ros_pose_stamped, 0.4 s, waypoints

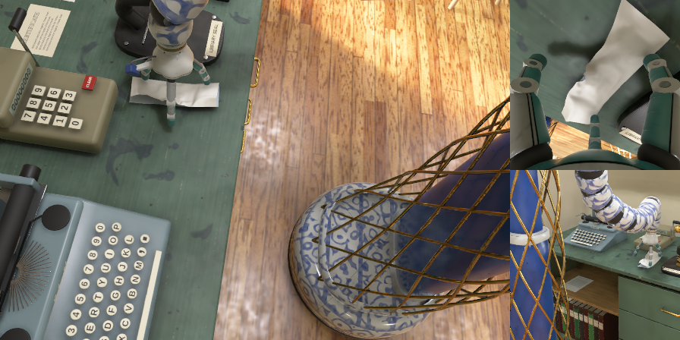R 723 -114 812, -1 7 -100, 11 -99 -7, 142, tips 0 -82 146, 71 41 146, -71 40 147. Camera 575 457 1664, -6 -43 -90, -99 -11 12
pose: {position: {x: 0.7230, y: -0.1137, z: 0.8116}, orientation: {x: -0.998, y: -0.055, z: 0.002, w: 0.033}}
gripper: {position: 0.1421}
thumb: {thumb_x: 0.0000, thumb_y: -0.0820, thumb_z: 0.1464}
index: {index_x: 0.0709, index_y: 0.0410, index_z: 0.1464}
middle: {middle_x: -0.0711, middle_y: 0.0405, middle_z: 0.1465}

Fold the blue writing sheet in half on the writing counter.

pose: {position: {x: 0.7363, y: -0.1110, z: 0.8144}, orientation: {x: -0.998, y: -0.055, z: 0.003, w: 0.035}}
thumb: {thumb_x: 0.0000, thumb_y: -0.0820, thumb_z: 0.1462}
index: {index_x: 0.0713, index_y: 0.0409, index_z: 0.1466}
middle: {middle_x: -0.0711, middle_y: 0.0415, middle_z: 0.1465}
